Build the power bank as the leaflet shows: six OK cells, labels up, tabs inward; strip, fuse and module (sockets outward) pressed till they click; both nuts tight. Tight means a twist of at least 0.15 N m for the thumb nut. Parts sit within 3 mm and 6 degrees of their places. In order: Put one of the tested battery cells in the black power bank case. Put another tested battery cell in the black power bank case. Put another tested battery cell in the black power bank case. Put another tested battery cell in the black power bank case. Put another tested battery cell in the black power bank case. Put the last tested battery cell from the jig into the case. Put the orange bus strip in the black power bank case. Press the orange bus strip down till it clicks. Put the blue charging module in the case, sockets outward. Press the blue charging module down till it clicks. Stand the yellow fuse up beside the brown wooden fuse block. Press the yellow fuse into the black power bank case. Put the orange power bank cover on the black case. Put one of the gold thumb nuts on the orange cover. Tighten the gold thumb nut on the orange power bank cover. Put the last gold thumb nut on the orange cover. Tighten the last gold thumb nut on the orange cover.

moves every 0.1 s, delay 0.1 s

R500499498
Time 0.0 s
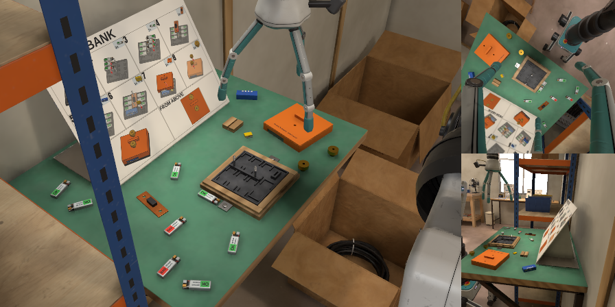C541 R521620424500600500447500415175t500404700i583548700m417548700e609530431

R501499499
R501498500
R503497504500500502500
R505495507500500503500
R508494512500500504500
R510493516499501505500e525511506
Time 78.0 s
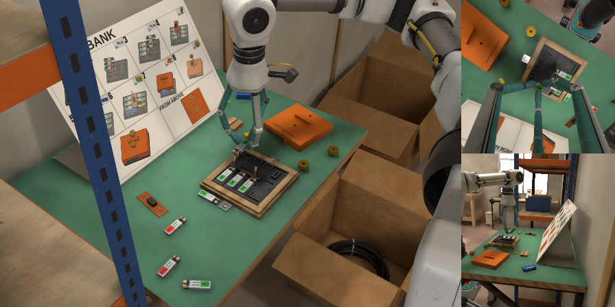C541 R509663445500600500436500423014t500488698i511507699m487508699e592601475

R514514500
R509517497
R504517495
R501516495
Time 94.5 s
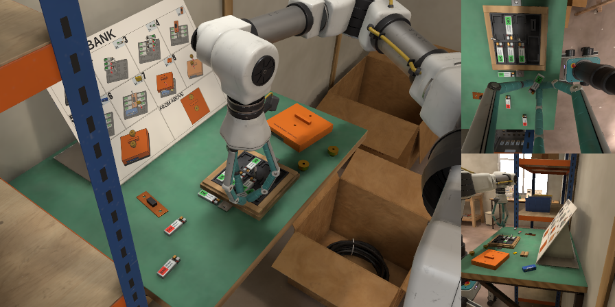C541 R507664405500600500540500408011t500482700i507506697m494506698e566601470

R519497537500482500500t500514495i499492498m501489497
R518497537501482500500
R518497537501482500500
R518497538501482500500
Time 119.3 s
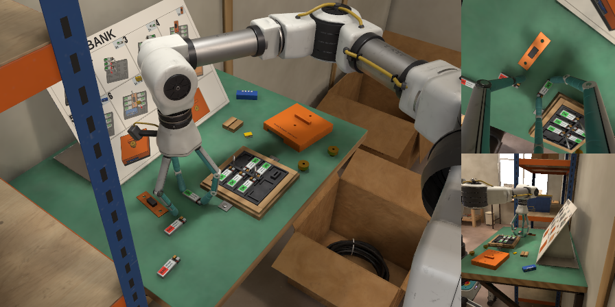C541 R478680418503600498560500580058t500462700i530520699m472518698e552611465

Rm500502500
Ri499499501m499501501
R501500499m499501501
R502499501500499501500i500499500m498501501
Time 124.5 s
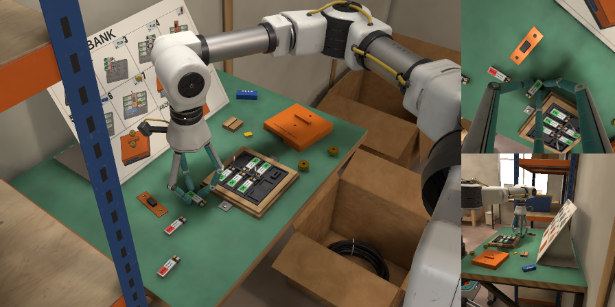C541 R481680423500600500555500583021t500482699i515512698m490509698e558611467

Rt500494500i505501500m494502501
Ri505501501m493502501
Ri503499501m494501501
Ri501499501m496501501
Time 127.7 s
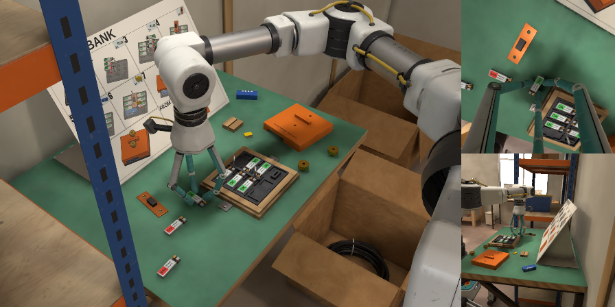C541 R483680421500600500567500574021t500482700i514509700m486509700e559611468

Ri501500500m505496500
Rm505496500
Rt500503499i497498499m502498499
Rt500508498i491495497m506495497
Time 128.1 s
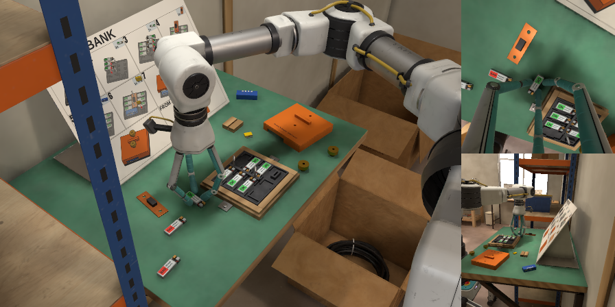C541 R483680421500600500567500574020t500480700i515509700m490507700e559611468

Rt500512496i487493495m511492494
Ri488493495m513491494
Rt500512497
Rt500511497
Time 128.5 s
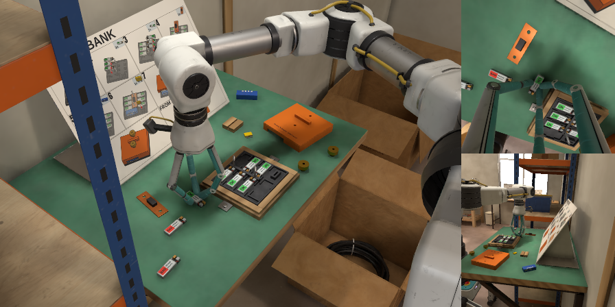C541 R483680421500600500567500574010t500482699i506506697m495506698e559611468

hold
hold
hold
R500498499
R500496499
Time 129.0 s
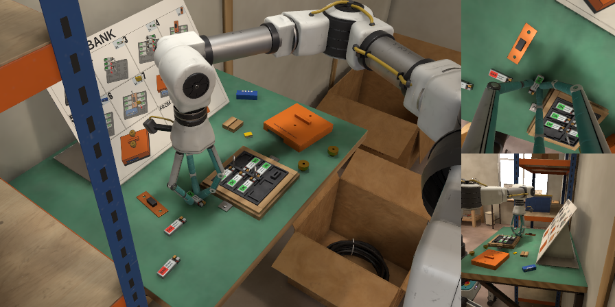C541 R483680421500600500567500574010t500482699i506506696m496506698e558611468

R500494499
R500493499
R501493498
R501494498
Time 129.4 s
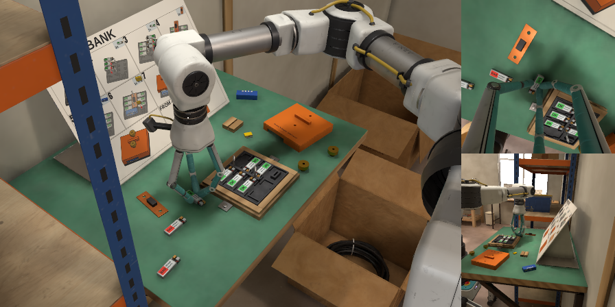C541 R483679422500600500567500574009t500483699i506506697m497506697e558610468

R500495499
R500496499
hold
hold
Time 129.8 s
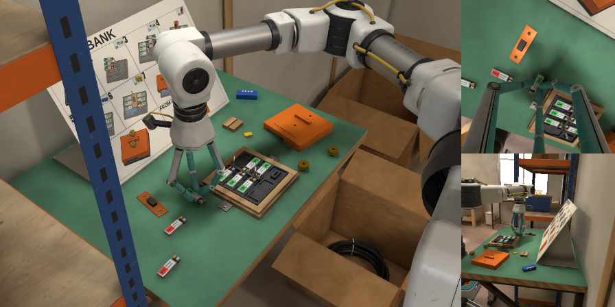C541 R483678422500600500567500574009t500483699i506506697m497506697e558610468

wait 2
R501500498
R501501498
R501503498
R501504499
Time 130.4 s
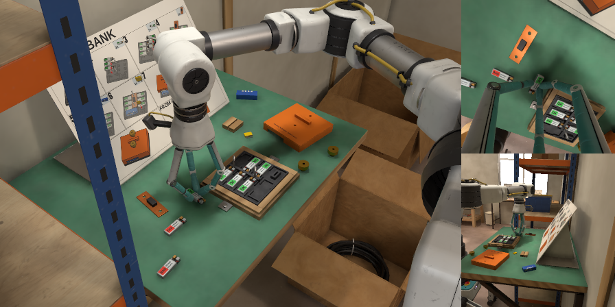C541 R483678421500600500567500574009t500483699i506506697m497506697e558610468

R500504499
R500504499
R500504499
R500503499
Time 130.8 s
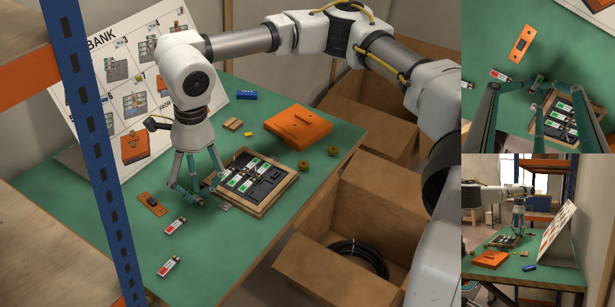C541 R483679421500600500567500574009t500483699i506506697m497506697e558611468

R500502499
hold
hold
Rt500505499i497497499m504496498
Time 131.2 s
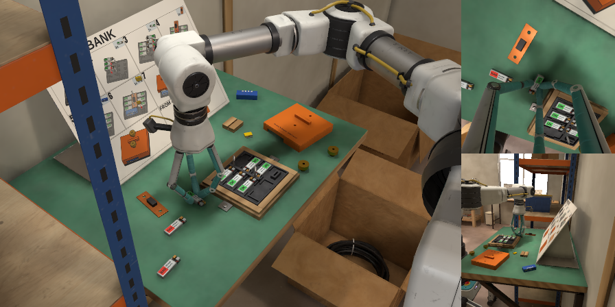C541 R483680421500600500567500574009t500483699i506506697m497506697e558611468

Rt500501500i500500501m500500501
Rt500499500i501501500m499500500
Rt500498500i501501500m498501500
Rt500498500i502501500m498501500
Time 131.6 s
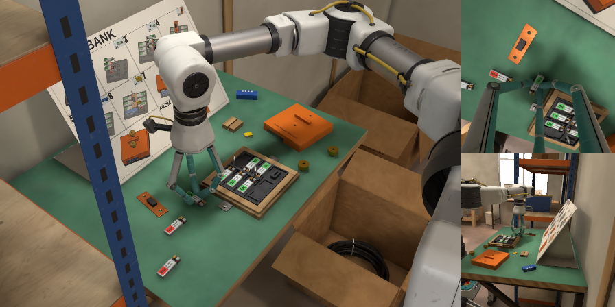C541 R483680421500600500567500574011t500482699i507507697m496507698e558611468

Rt500498500i502501500m497501500
Rt500494500i509504501m488505501
Ri510504502m487504501
Rt500497500i508503502m490503501
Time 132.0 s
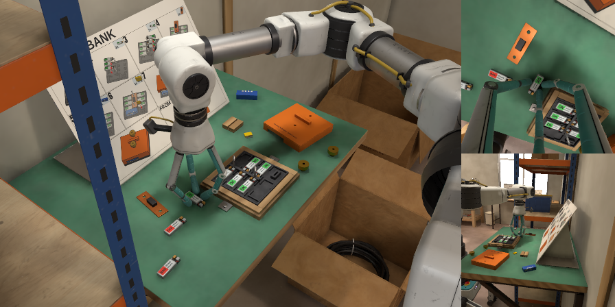C541 R483680421500600500567500574026t500476699i513510698m487510698e559611468

Rt500501500i504501501
Rt500503501i502500501m498500501
Rt500502500i502500500
Rt500501500
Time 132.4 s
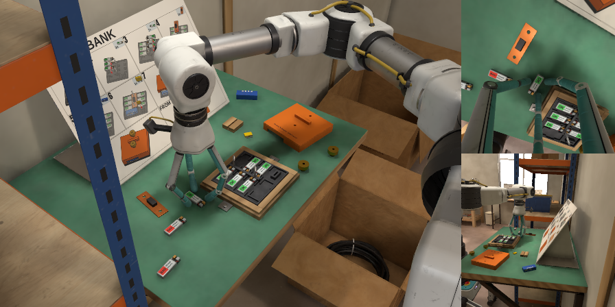C541 R483680421500600500567500574034t500476700i519512699m480512699e559611468

Ri501500500
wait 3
R500499499499500501500
R501499499498500502500
R501500499497500503500
hold
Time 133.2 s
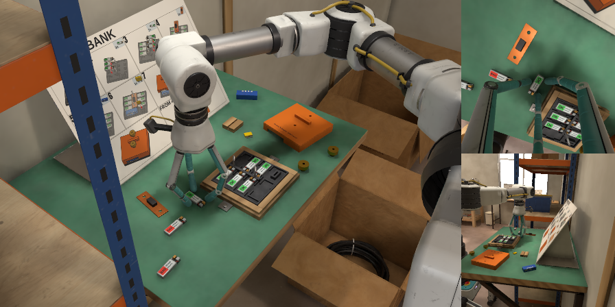C541 R483680421499600499567502574034t500477699i520512699m480512700e559611468

hold
hold
Rm499499500
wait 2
Rt500505500i495497500m504497500
Rt500511500i491495500m509494500
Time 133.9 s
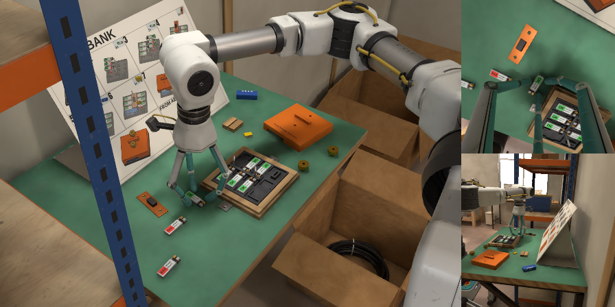C541 R483680421497600497567504574034t500477699i520512699m480512699e561612469

Rt500503499i495497499m505497499
Rt500507498i490494497m510494497
Rt500510496i487492495m513492495
Ri490493496m510493496
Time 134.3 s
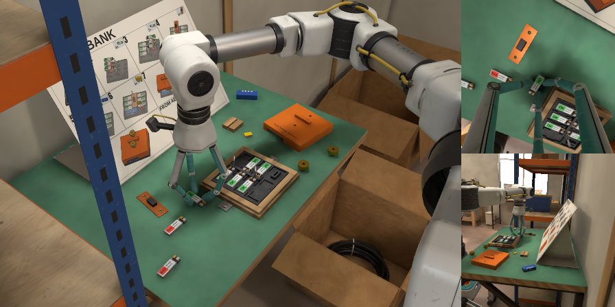C541 R483681421497600497567504574021t500482699i514509699m487509699e561612469

Rt500513496i495493498m505492498
Ri499492499m501492499
Rt500511497i500492499m500491499
Ri499491499
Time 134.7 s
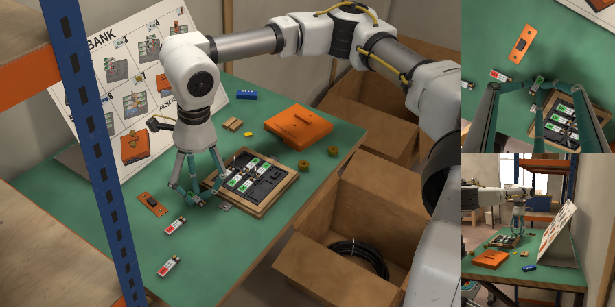C541 R483681421497600497567504574013t500483699i508508697m493508697e561612469

hold
Ri494494497m507493497
hold
hold
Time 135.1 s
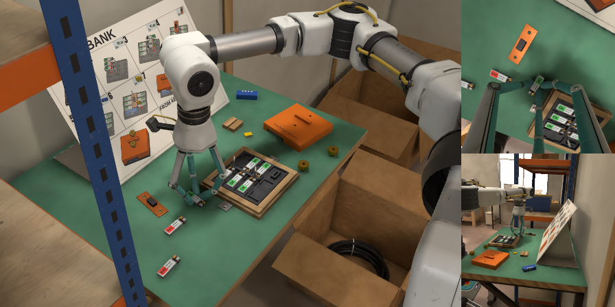C541 R483681421497600497567504574013t500483699i507507697m493507697e561612469

R501498499
R501496499
R501494499
R500493498
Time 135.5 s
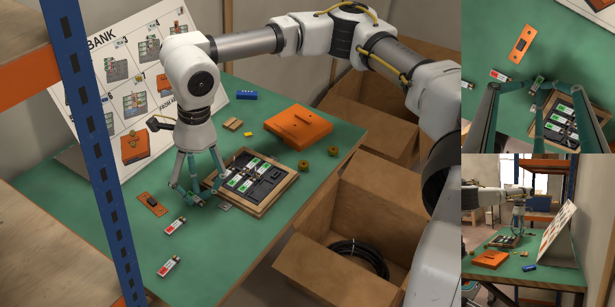C541 R483680421497600497567504574012t500483699i506507697m493507697e561612469

R500492498
R500493498
R501494499
R501496499
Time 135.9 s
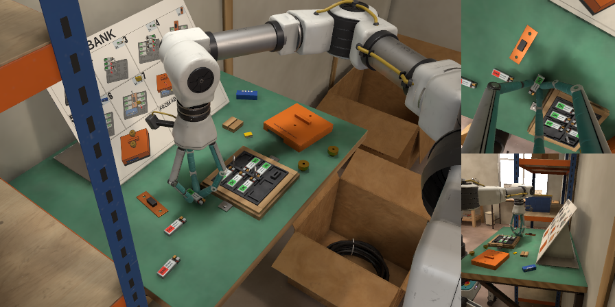C541 R483678421497600497567504574012t500483699i506507697m493507697e561611469

R501497499
hold
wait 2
R500497499
R500495499
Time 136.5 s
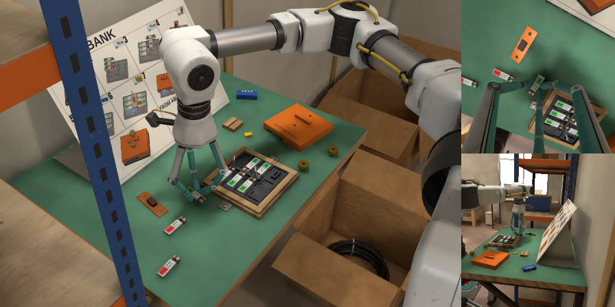C541 R483678421497600497567504574012t500483699i506507697m493507697e561611469

R500491499
R500487499e502492501
R500483499
R501480499
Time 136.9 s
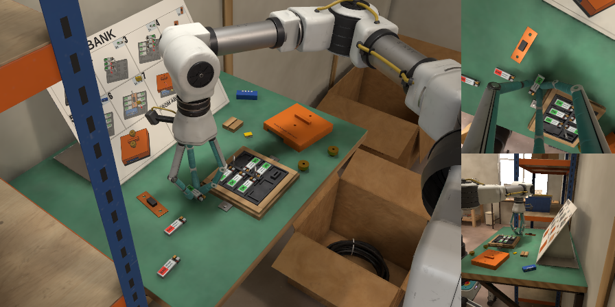C541 R483676421497600497567504574012t500483699i506507697m493507697e561610469

R502479500500501500500
R503480502500503500500
R504483506500509499500
R505486508501515499500
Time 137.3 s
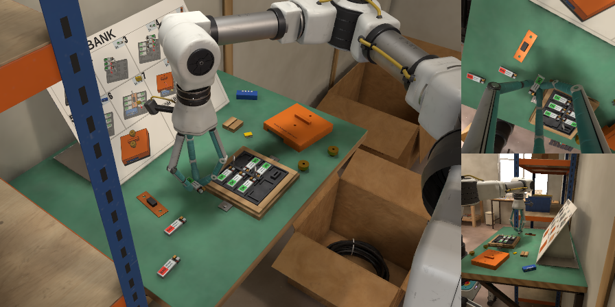C541 R483670422497600497568504573012t500483699i506507697m493507697e561606469

R506490512501521499500
R506492514501524499500
R507493516501525499500
R507493516501525498500
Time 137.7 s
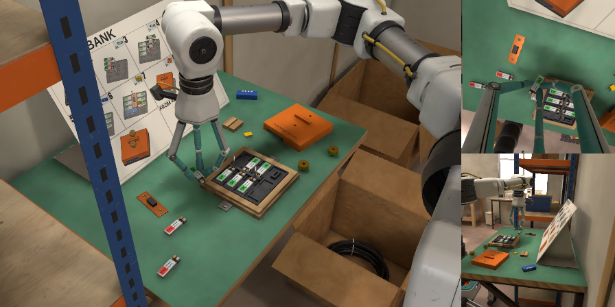C541 R484667425497600498579503562012t500483699i506507697m493507697e564605470

R507493516501525498500
R508494516501525499500
R508494516501525499500
R509494516501525499500
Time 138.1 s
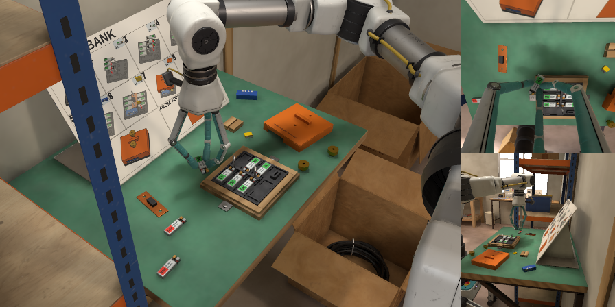C541 R487665431499600499594501535012t500483699i506507697m493507697e567604471

R510495515501525499500
R512495514500525499500
R515496514500525499500
R517497513500525499500e522497505
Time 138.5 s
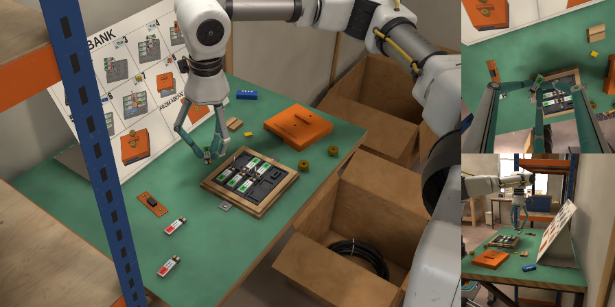C541 R489664436500600500599500512012t500483699i506507697m493507697e571603472

R518499512501525499500
R519499511501525500500
R520499511500525500500
R520499512500524500500
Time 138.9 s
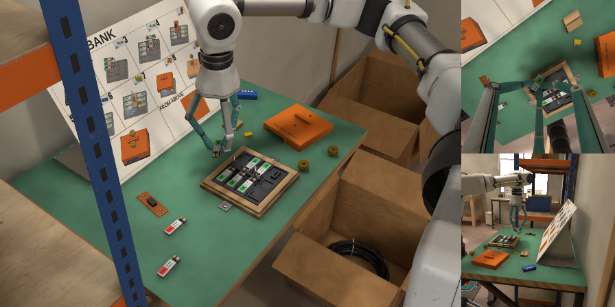C541 R495663441500600500598500481012t500483699i506507697m493507697e577603473

R520500512500524500500
R519501511500524500500
R518504509500523500500
R516506506500520500500
